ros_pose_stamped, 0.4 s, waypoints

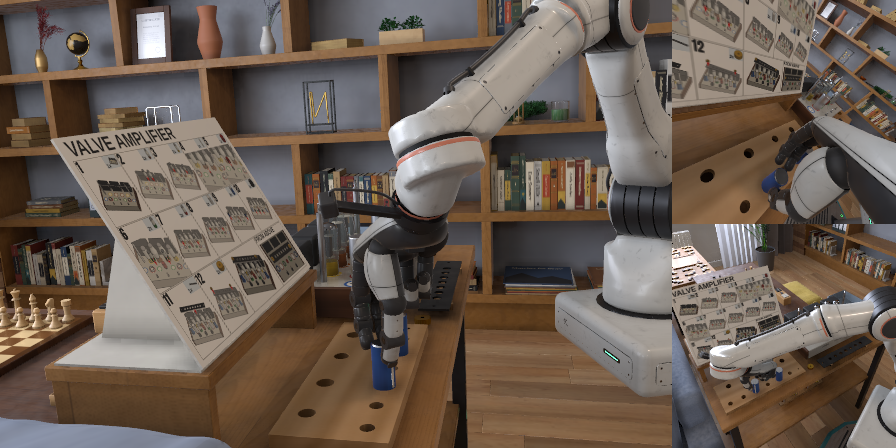R 566 230 857, 4 0 -100, 10 -99 0, 39, tips 21 36 177, 34 97 178, 9 97 178, -14 57 94, -30 55 85. Base. Camera 700 1028 1178, -10 -98 -20, -99 12 -6
pose: {position: {x: 0.5665, y: 0.2296, z: 0.8568}, orientation: {x: -0.999, y: -0.050, z: -0.020, w: 0.001}}
gripper: {position: 0.0391}
thumb: {thumb_x: 0.0213, thumb_y: 0.0363, thumb_z: 0.1765}
index: {index_x: 0.0341, index_y: 0.0965, index_z: 0.1784}
middle: {middle_x: 0.0093, middle_y: 0.0969, middle_z: 0.1780}
ring: {ring_x: -0.0141, ring_y: 0.0569, ring_z: 0.0936}
little: {little_x: -0.0300, little_y: 0.0553, little_z: 0.0848}
base: {forward: 0.0000, left: 0.0000, turn_left: 0.000}

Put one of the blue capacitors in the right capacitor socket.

pose: {position: {x: 0.5667, y: 0.2300, z: 0.8552}, orientation: {x: -0.999, y: -0.050, z: -0.020, w: 0.002}}
gripper: {position: 0.0328}
thumb: {thumb_x: 0.0213, thumb_y: 0.0403, thumb_z: 0.1765}
index: {index_x: 0.0341, index_y: 0.0905, index_z: 0.1784}
middle: {middle_x: 0.0093, middle_y: 0.0919, middle_z: 0.1780}
little: {little_x: -0.0304, little_y: 0.0556, little_z: 0.0844}
base: {forward: -0.0004, left: 0.0000, turn_left: 0.000}
